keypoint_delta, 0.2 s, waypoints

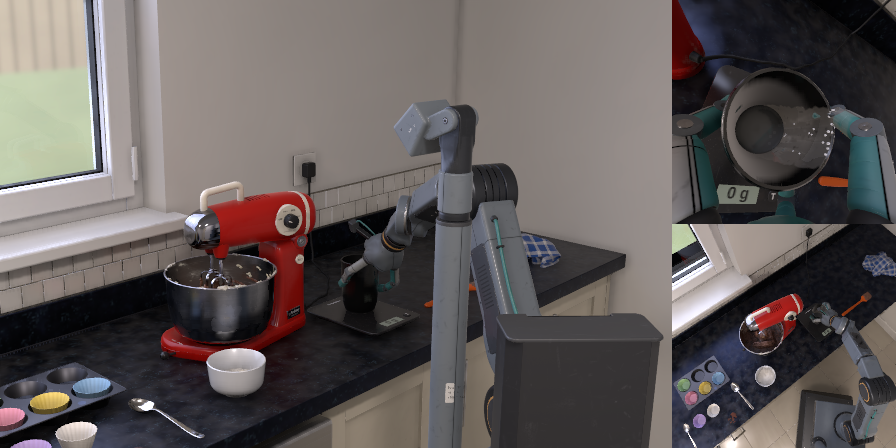R 71 676 2016, -38 73 57, 81 -4 59, 82, tips 0 -61 146, 34 25 145, -35 26 146. Camera 773, 0 26 96, 100 -1 0

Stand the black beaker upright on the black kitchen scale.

R500502500513499508489501491t500529498i476478491m525480491
